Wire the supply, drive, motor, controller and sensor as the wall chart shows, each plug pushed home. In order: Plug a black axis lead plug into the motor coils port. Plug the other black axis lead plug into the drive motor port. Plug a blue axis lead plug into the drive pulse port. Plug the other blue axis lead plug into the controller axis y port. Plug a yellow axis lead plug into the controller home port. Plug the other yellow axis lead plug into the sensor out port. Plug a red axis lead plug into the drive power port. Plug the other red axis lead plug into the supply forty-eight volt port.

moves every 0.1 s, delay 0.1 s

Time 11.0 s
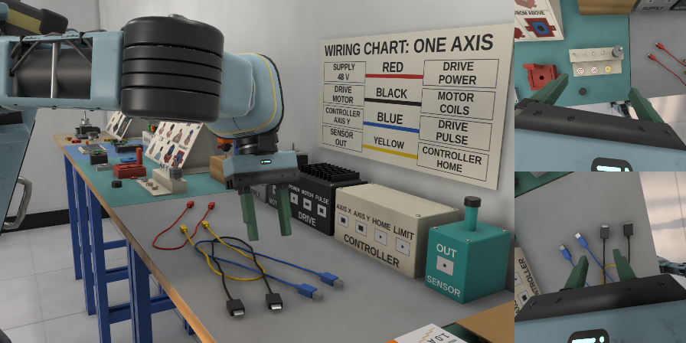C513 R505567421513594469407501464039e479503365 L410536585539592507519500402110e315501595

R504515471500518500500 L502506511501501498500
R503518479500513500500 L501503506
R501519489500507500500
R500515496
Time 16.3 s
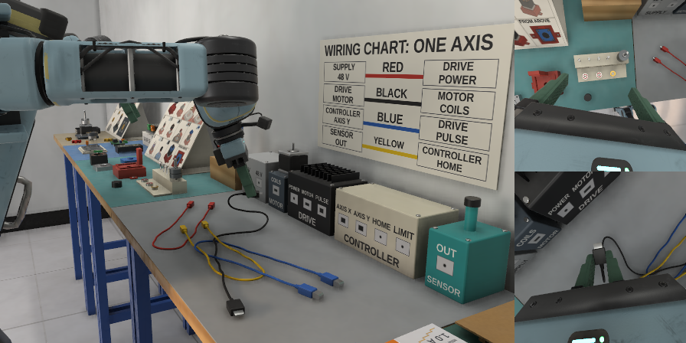C513 R495571503534594502507500400021e487504425 L411538589541591508517501401110e313502594

R498501543500481500500e490503529
R500504540500481500500e490506526
R507509533501482500500e492508519
R514514525501484500500
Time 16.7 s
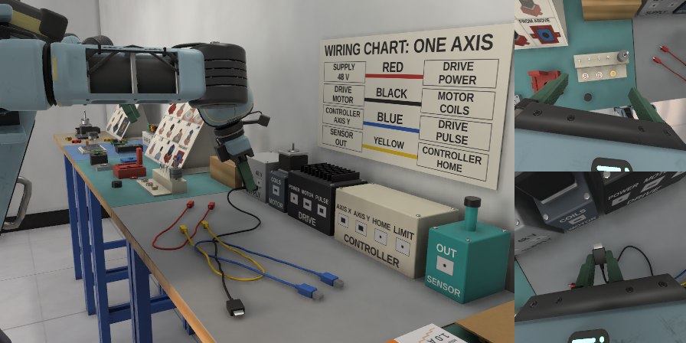C513 R495573521531594511535500406021e483505438 L411538589541591508517501401110e313502594

R517512516501489500500
R516508510501495500500
R511503505500498499500
R505501502
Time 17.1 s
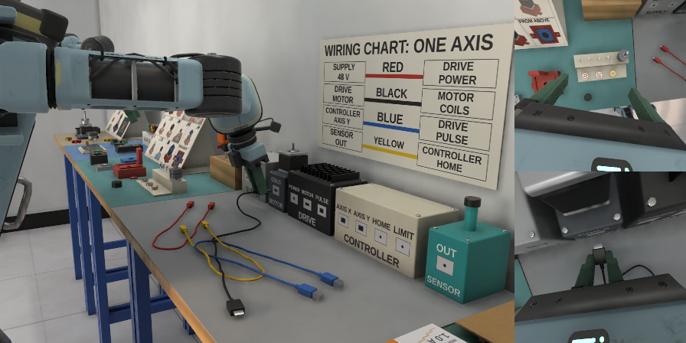C513 R501577528529594516547501412021e481509443 L411538589541591508517501401110e313502594

R502500501500500500500
hold
hold
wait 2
R503500500
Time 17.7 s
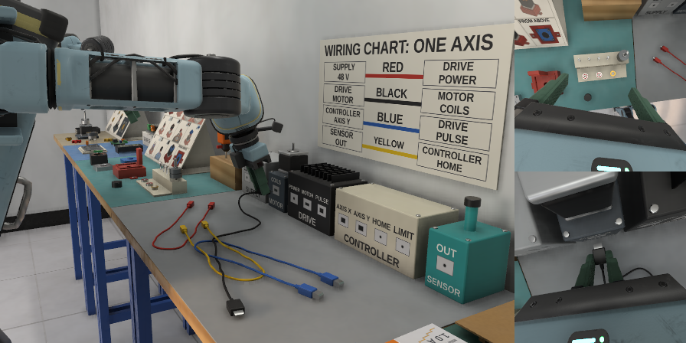C513 R502577528529594516548500412021e480510444 L411538589541591508517501401110e313502594

R505500501
R505500502
R505500503
R506500503
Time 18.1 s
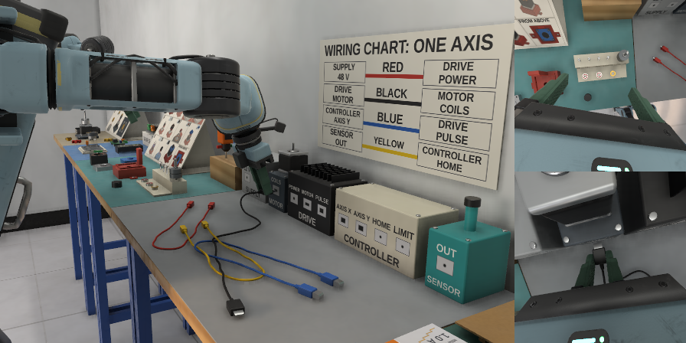C513 R504577529529594516547500412021e480510445 L411538589541591508517501401110e313502594

R505500503
R504500502
R504501502
hold
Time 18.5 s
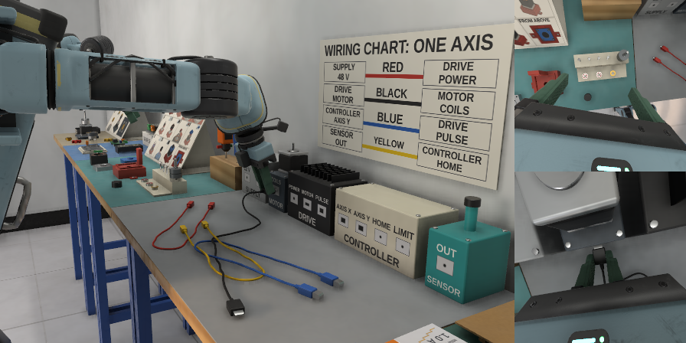C513 R505577530529594516547500412021e479511446 L411538589541591508517501401110e313502594

hold
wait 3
R506501503
R508501504
R509501504
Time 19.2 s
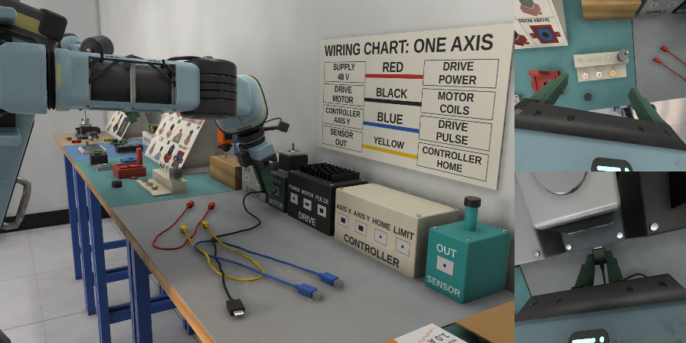C513 R506577530529595516547500412021e479511447 L411538589541591508517501401110e313502594

R508501504
R507501504
hold
R504501502
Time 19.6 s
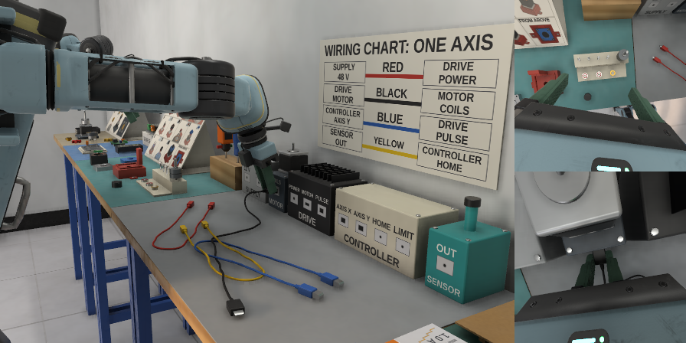C513 R506577530528595515547500412021e478511448 L410538588541591508517501401110e313502594

R501500500
R499500499
R498500499
hold
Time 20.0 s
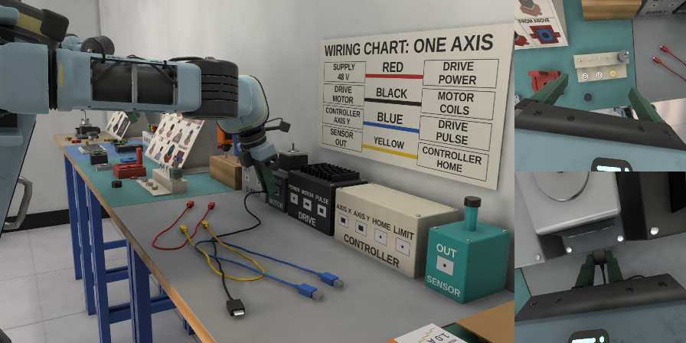C513 R506577530529594516548500412021e479511446 L411538589541591508517501401110e313502594

R498500499500500500516
hold
hold
hold
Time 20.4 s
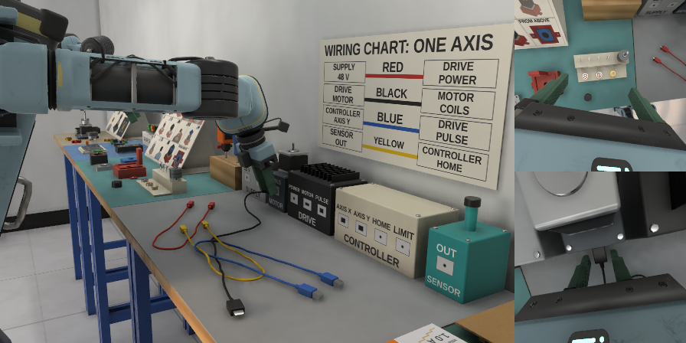C513 R506577530530594516548500412037e479511446 L411538589541591508517501401110e313502594

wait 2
R495491497e503491496
R490481493e506485491
R486474488500501500500e508482485
R483473481500504500500e509481481
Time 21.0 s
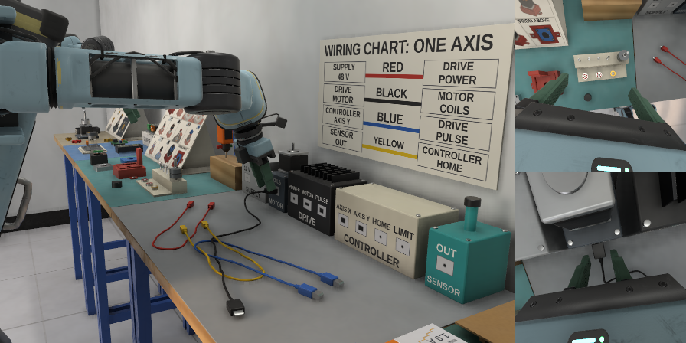C513 R504573529530594516547500412037e481507444 L411538589541591508517501401110e313502594

R485477472500509500500
R489483464500513501500
R493492460500516501500
R497497458499518500500
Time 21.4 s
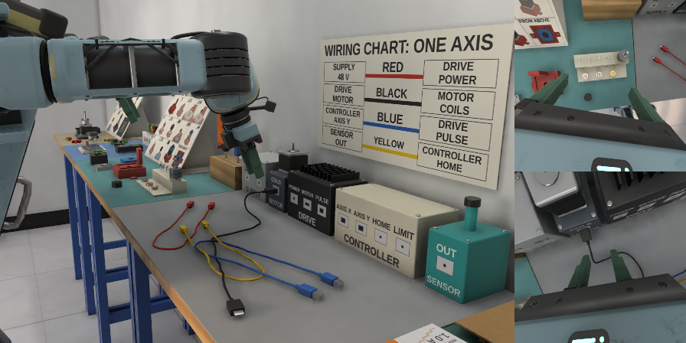C513 R498563517532594513537501407037e485501434 L411538589541591508517501401110e313502594

R499501456499519500500e507495472
R499502456500519500500e506496470
R498502455500519501500e505498470
R498501456499519501500
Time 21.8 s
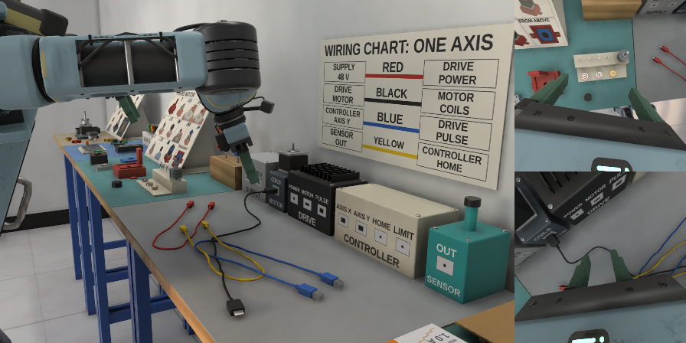C513 R496563499534594504510501400037e488499421 L411538589541591508517501401110e313502594

R497500455499519500500
R496499456500518500500
R497499456500518500500
R498500456499519500500e498498471
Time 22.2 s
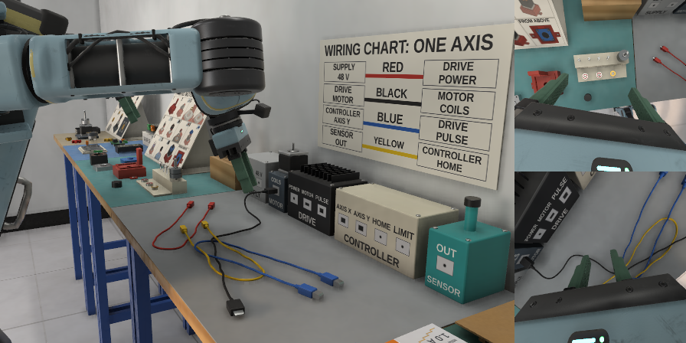C513 R495563479534594495482501402037e489499407 L411538589541591508517501401110e313502594

R499500457499519501500e497498470
R499500458499518501500e496500468
R498501457499518500500e495502467
R498499457500519500500e493500466
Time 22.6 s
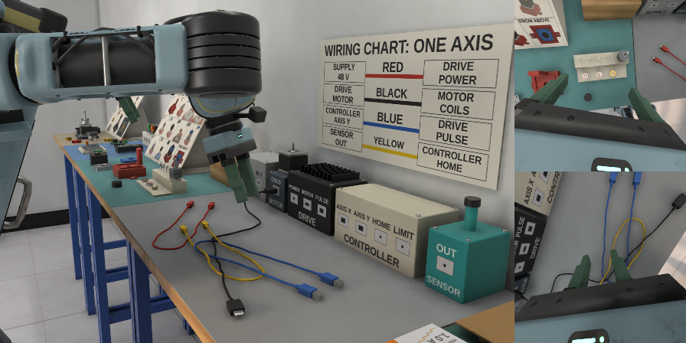C513 R494563461530594485455500411037e488499393 L411538589541591508517501401110e313502594

R498500456500519500500
R498500457500518500500
R498501457499518500500
R498501458499519500500
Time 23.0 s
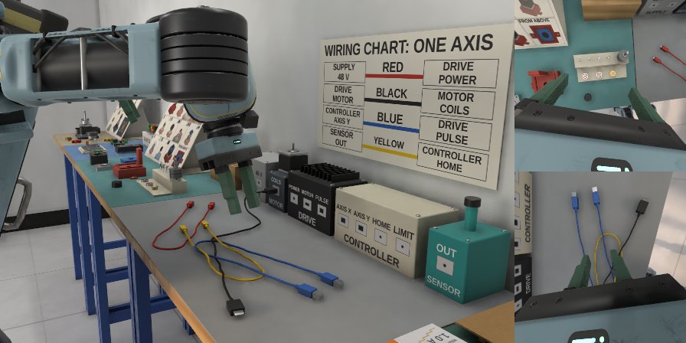C513 R494562442525594478432501427037e484499377 L411538589541591508517501401110e313502594

R497501458500519500500
R496501458500518500500
R496503458499518500500e480501468
R496507459499518501500e479502470
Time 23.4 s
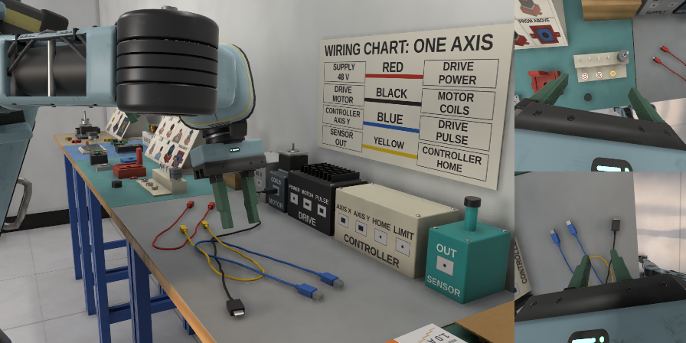C513 R493563423518594472414501448037e477501362 L411538589541591508517501401110e313502594

R497518466500515501500e481507475
R497529474500511500500e487509485
R498529485500506499500
R499523495500502500500
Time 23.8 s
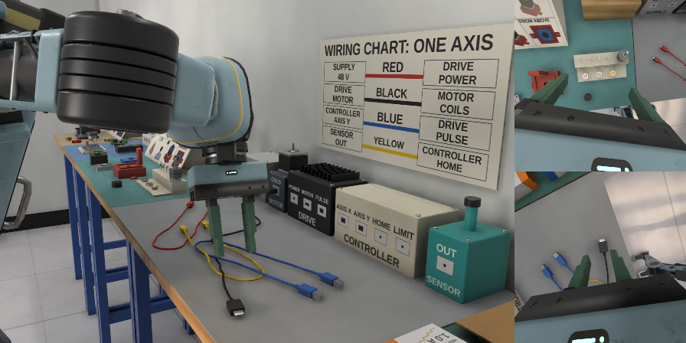C513 R491570408511594468405500469037e469504351 L411538589541591508517501401110e313502594

R499513499500501500500
R499507500
hold
R500501500
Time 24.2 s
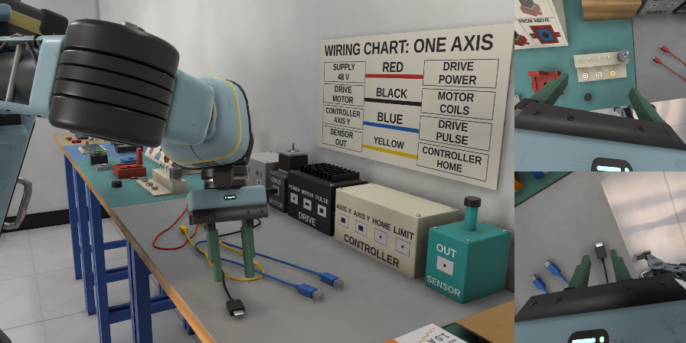C513 R491577407510594468404500471037e469506351 L411538589541591508517501401110e313502594

hold
hold
hold
R500507500
R500515500
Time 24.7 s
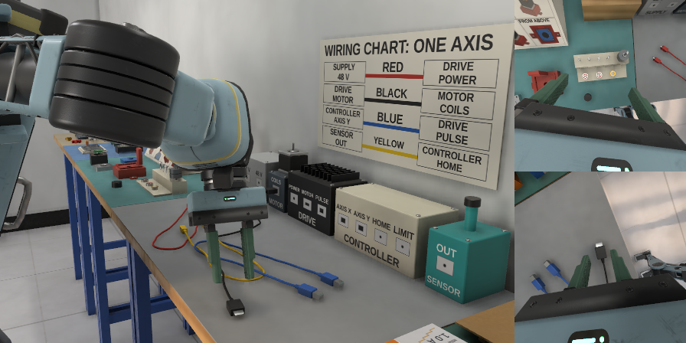C513 R491578407510594468404501471037e469506351 L411538589541591508517501401110e313502594

R500518500500499500500
R501517501
R500515501
R499512500
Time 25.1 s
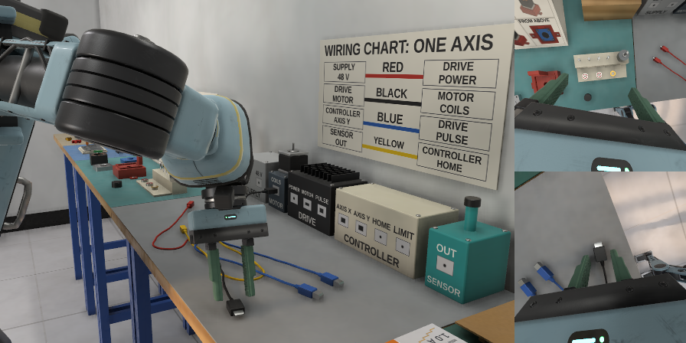C513 R491585407510594468404500470037e470508353 L411538589541591508517501401110e313502594

R500507499
hold
hold
R500500500500500500463
hold
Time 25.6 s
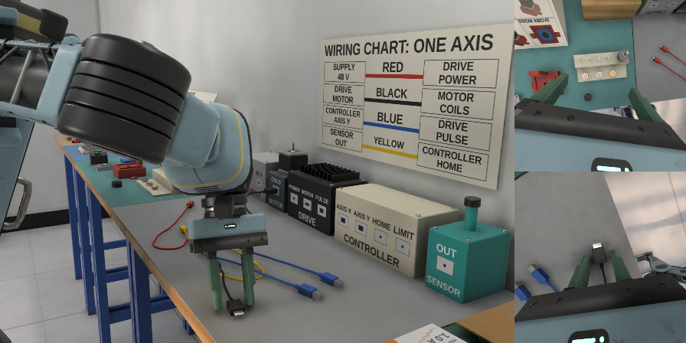C513 R491588407511594468404501470037e470509353 L411538589541591508517501401110e313502594

hold
hold
hold
hold
R501490503500497500500
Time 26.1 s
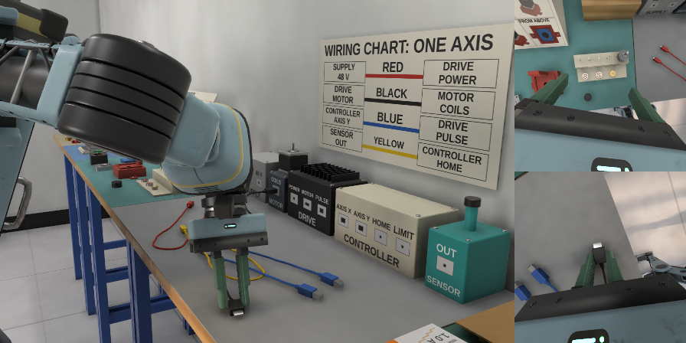C513 R491588407511594468404501470021e470509353 L411538589541591508517501401110e313502594

R502479506500493500500
R505470511500489500500
R507467517500485500500
R508473525500482500500e511489514
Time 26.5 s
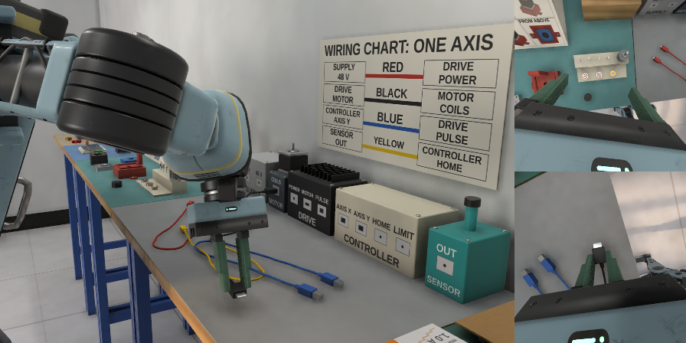C513 R492580409514594469408501461021e470507353 L411538589541591508517501401110e313502594

R508483530500481500500
R508491534500481501500
R508497537500482501500
R508501537501481500500
